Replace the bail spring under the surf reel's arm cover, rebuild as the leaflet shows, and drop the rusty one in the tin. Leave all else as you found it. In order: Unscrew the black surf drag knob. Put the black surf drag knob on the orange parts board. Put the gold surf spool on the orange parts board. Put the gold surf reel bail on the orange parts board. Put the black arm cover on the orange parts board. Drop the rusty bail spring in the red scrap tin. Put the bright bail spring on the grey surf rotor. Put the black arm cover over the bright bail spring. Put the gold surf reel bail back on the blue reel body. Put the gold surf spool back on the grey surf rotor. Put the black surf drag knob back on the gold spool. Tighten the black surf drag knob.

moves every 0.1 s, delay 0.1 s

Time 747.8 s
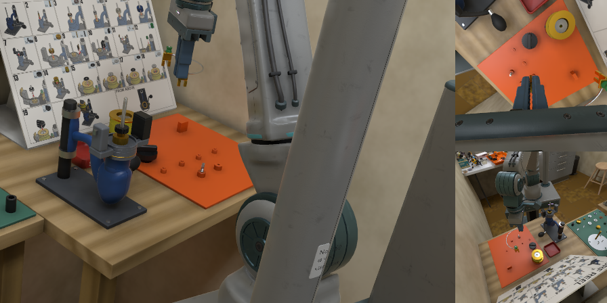C525 R496599531499600500459500591003e511516448

R510539527501481500500
R508542521501481500500
R505544515501482500500e496519523
R503543510500483500500e496517520
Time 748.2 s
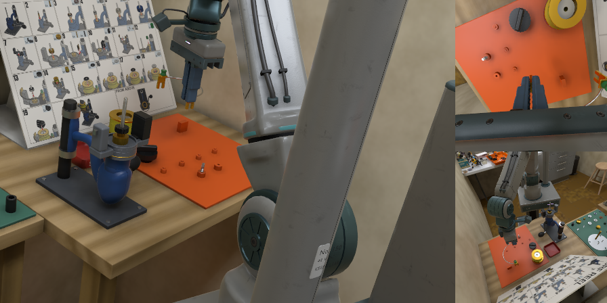C525 R501616543499600500435500576003e511524461

R502535505500486500500e498513515
R501524502500491501500e500508509
R500513500501495501500
R500506500
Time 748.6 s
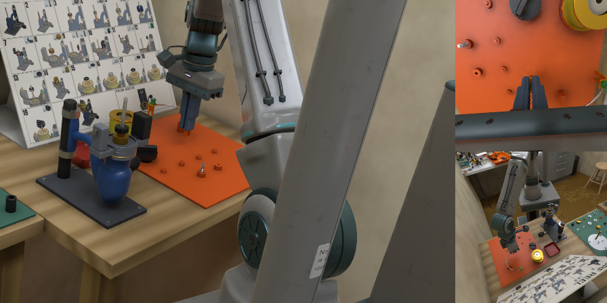C525 R502631545499600500421499561003e510531468

R500502499500500500500
hold
hold
hold
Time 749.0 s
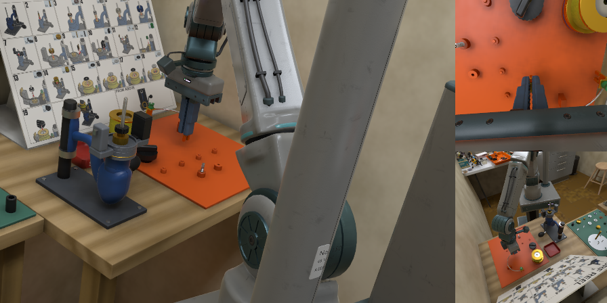C525 R502633545499600500420499560003e510531468

R500503500
R500507500500499500500
R500509500
R500508500
R500505500
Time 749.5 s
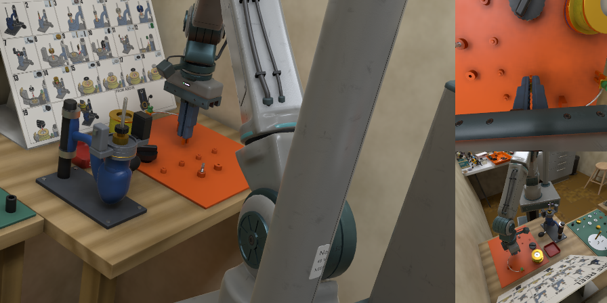C525 R502635545499600500419499559003e510532469

R500502500
hold
hold
R500501500499500500515
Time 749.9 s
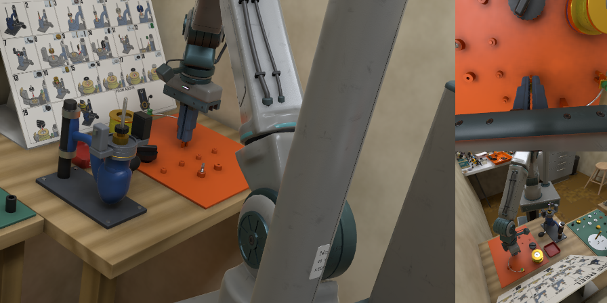C525 R502636545499600500419499559003e509532470

hold
hold
hold
R500495500
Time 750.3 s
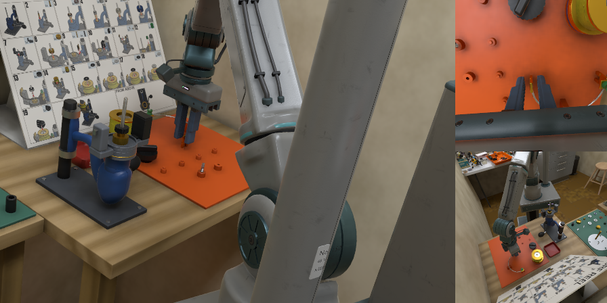C525 R502637545499600500419499559018e509533470

R500487500
R500475496
R498462490
R495456481500500500505
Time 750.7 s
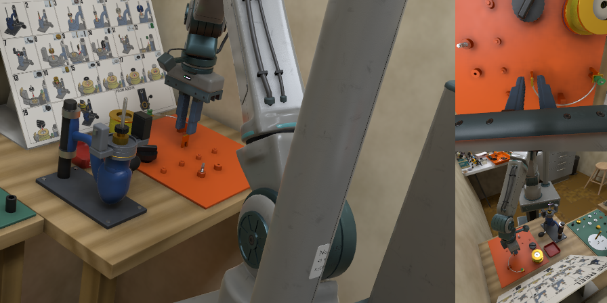C525 R502629544499600500419499559018e510530468

R493458470
R490464461500500500503
R489469455
R488474452500501500506e509476457
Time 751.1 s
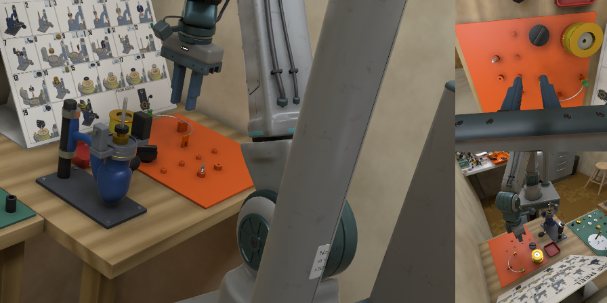C525 R498612531499600500419499559026e513519454

R487478450
R486482448500500500507
R487484447
R487486447499500499500
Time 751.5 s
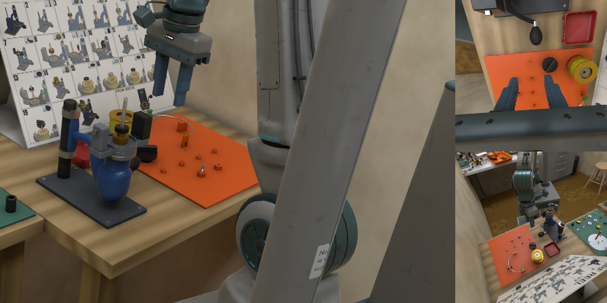C525 R491603509499600501420498559039e518509435

R487488448
R488490456
R491492466
R494496478
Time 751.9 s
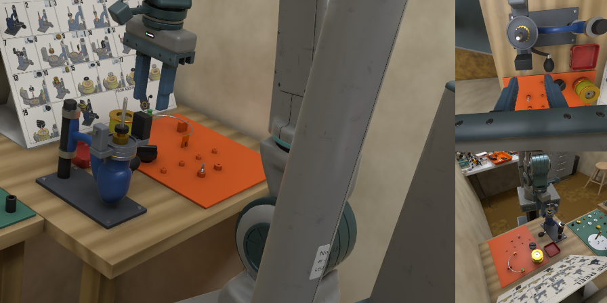C525 R485598489499600501420499559039e528504421

R497498489
R498499496
hold
R500500500
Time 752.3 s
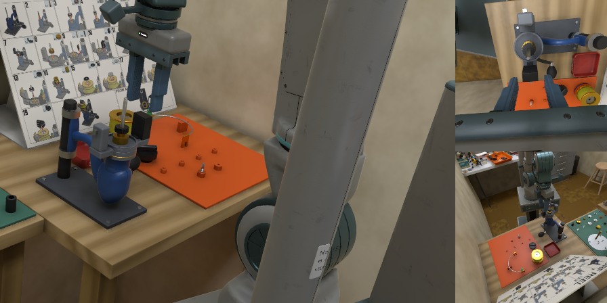C525 R484597484499600500420499560039e531504418

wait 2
R501508500500501500500
R502516500500502500500
R501520501
R500518500
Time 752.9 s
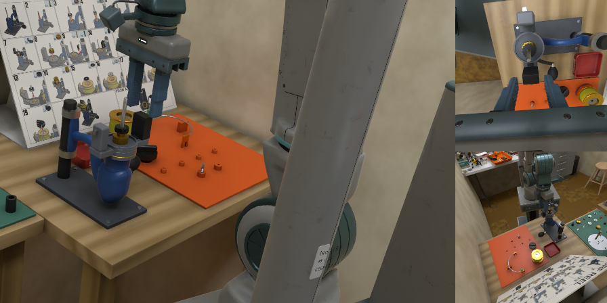C525 R484600484499600500421500561039e530504419

R500513500
R500507500
hold
hold
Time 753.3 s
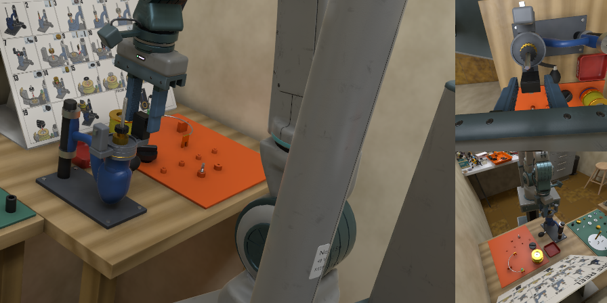C525 R484606485499600500421499561039e527504421

R500500500500500500461
hold
hold
hold
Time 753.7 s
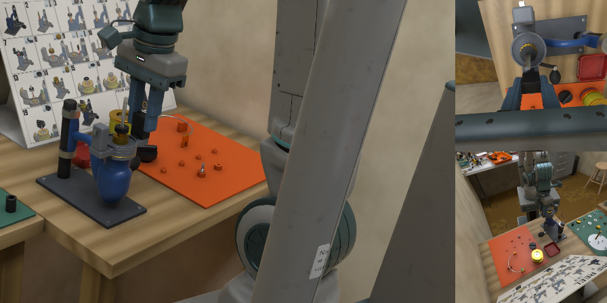C525 R484606485499600500421499561026e527504421

hold
hold
R500497500
R500494500
R500486499
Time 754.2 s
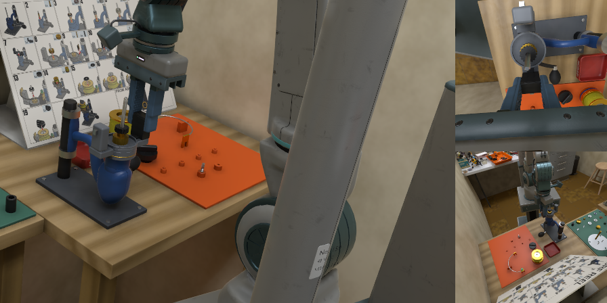C525 R484606485499600500421499561026e527504421

R500479500
R500473501500502500500
R501473505500504500500
R504480519500507500500
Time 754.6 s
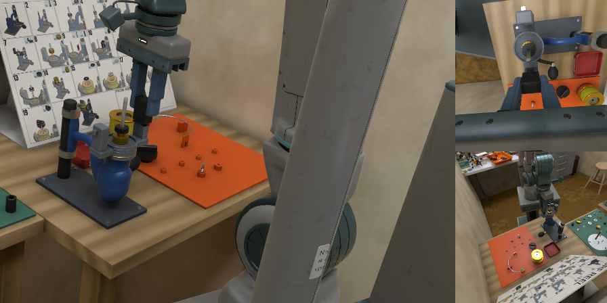C525 R484598485499600500421499562026e531504418

R506491534500511500500
R507505546500514500500
R508515551500516500500
R509520553500516500500
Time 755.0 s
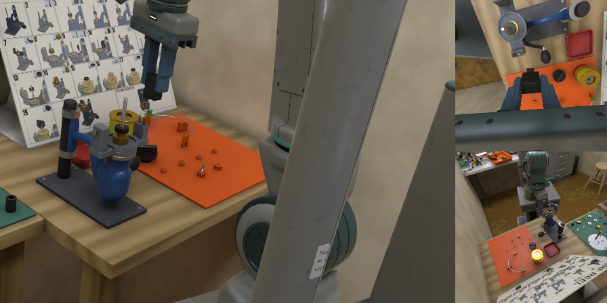C525 R487593497499600500432499573026e526505424

R510521553501517500500
R509524551501517500500e473519537
R508528548501517500500e474523538
R507534544501516500500e478525538
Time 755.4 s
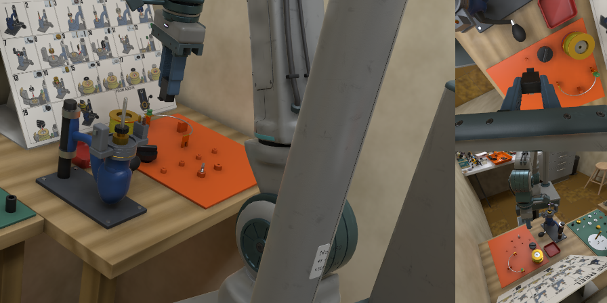C525 R492603519499600500452500588026e514512441

R507539539501516500500e481526537
R506544531501516500500e483526533
R503546521500515500500
R501539511500512501500
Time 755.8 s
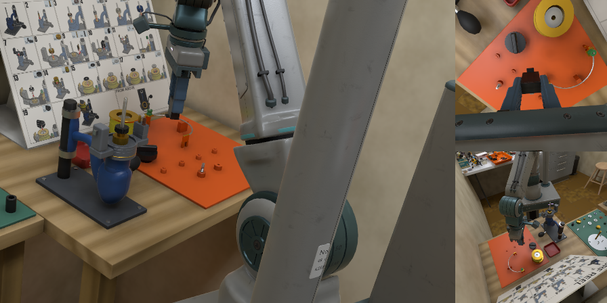C525 R495619536499600500474500597026e506523457

R501529505501509501500
R500516501
R500507500
R500502499
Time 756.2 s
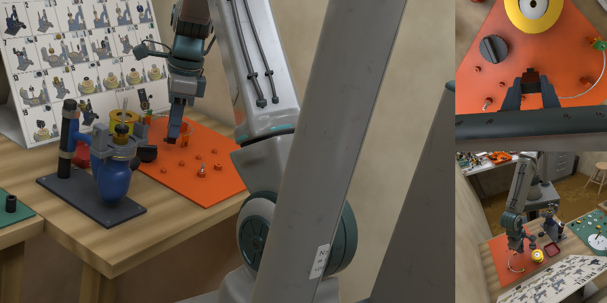C525 R496632539499600501487499599026e504529463

R500501499
hold
hold
R500503499500500499500
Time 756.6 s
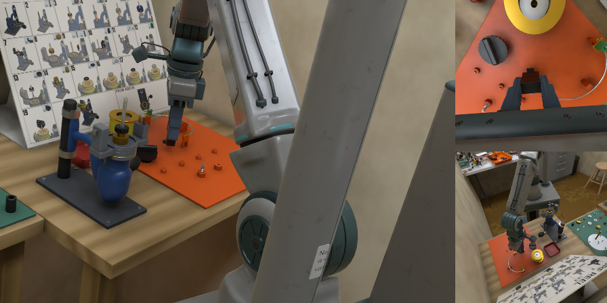C525 R496633539499600501487499599026e504529463

R500507499
R500509499
R501508499
R501505499
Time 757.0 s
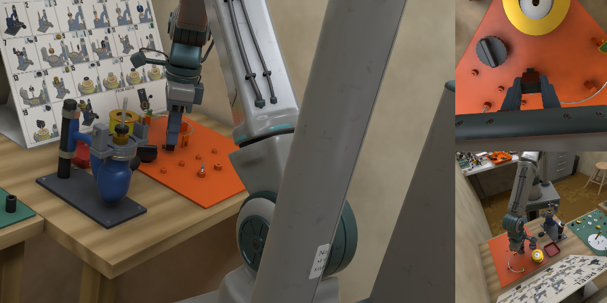C525 R496636539500600501487499599026e503530464

R500503500
hold
hold
hold
R500500500500500500514
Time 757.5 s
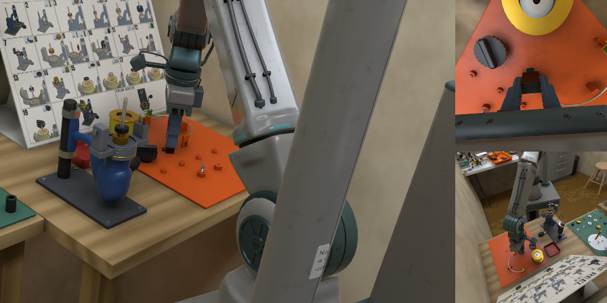C525 R496637539500600501487499599026e503531464

hold
hold
hold
R500495500
R500488500
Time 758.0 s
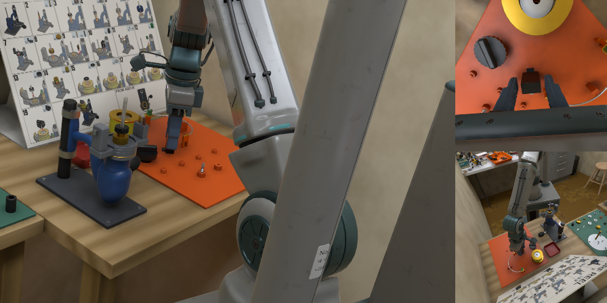C525 R496637539500600501487499599040e503531464

R500478498500503500500
R500468496500506500500
R499461490500510500500e502484479
R498459481500514500500
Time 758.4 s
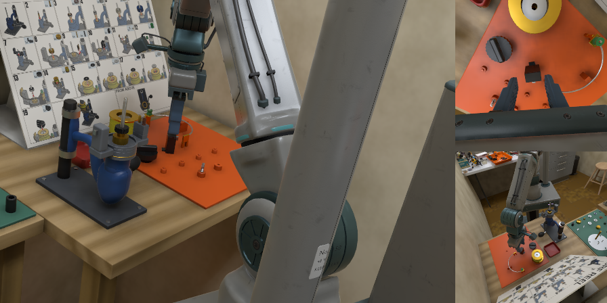C525 R496626538500600501493499600040e504527461

R496461470500516500492
R495465461500517500500
R494471454499518500493
R493476450499518500500
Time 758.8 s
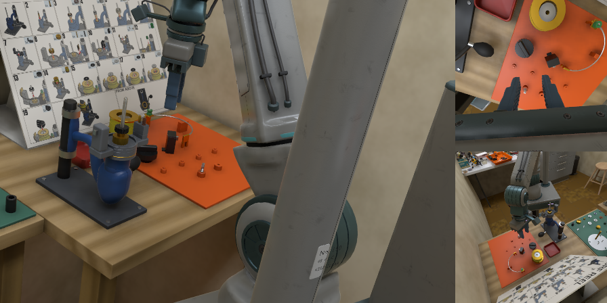C525 R493610524499600501517499598025e507517446

R493480449499518500492
R493483447499518500500
R493486447499518500500
R493488449500517499500
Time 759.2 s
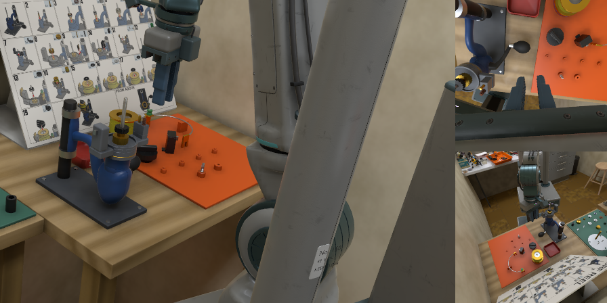C525 R489601502499600501543500590017e516508428

R494491456500514499500
R496494467499510500500
R497497479499507500503
R498498489499504500500
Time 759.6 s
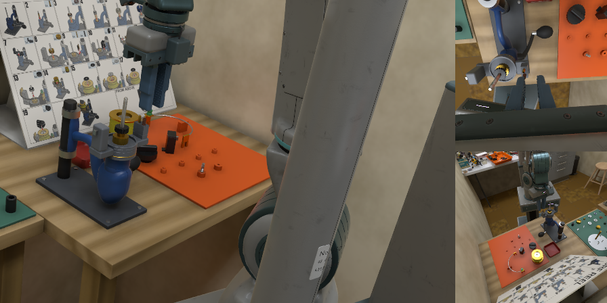C525 R487598485499600501559500580019e530504417

R499499496499501500496
R500500499
R500500500500500500500
hold
hold
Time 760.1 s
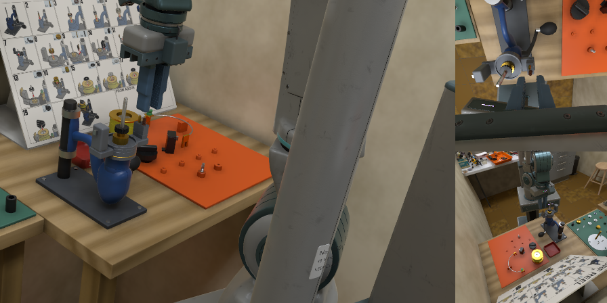C525 R486597483499600500561500579016e532503416

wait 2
R500506500
R500512500500499500500
R499515500
R499515500
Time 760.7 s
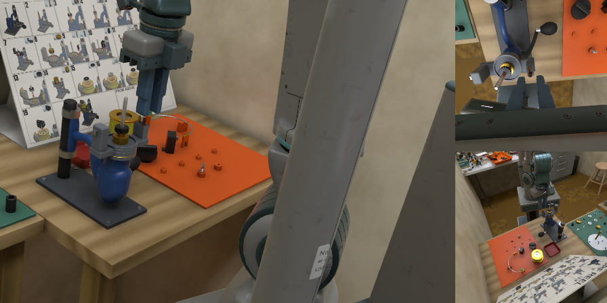C525 R486600483499600500561500579016e531503417

R500510499
R501504500
R501501500
hold
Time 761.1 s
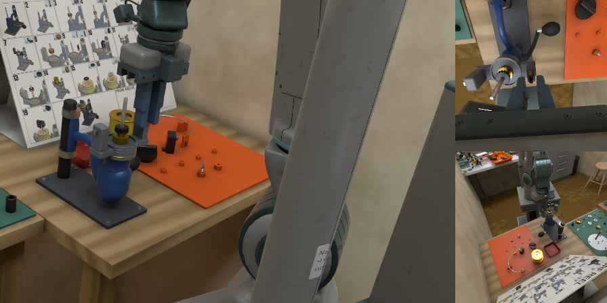C525 R486604483499600500560500580016e528504418

hold
R500500500500500500484
hold
hold
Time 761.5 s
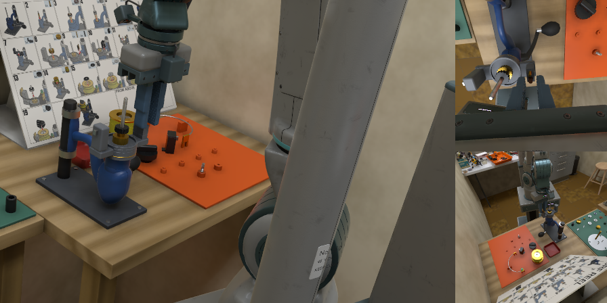C525 R486605483499600500561500580005e528504418

hold
hold
hold
R500493500
R499485500
